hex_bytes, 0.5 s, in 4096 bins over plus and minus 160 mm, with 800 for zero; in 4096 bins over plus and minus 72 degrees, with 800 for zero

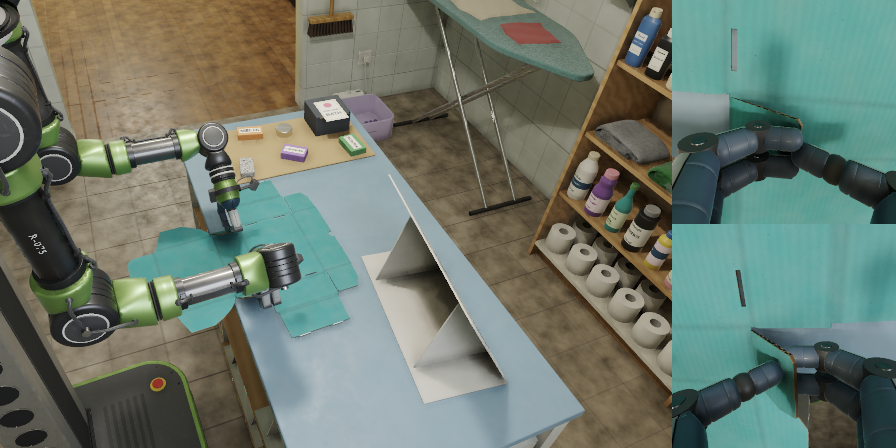R -111 987 792, -7 99 15, 44 17 -88, 1, tips 0 -10 129, 12 8 131, -12 8 130. L -208 986 993, 7 99 -14, 44 -16 -89, 0, tips 0 14 123, 12 4 123, -12 4 123. Base. Camera 1025, 4 69 72, 100 -6 0

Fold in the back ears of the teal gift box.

8037FC802800800800FFF8008008008008008008008008008057FD7FE800800800FC580089986180078D84780078D848800800800
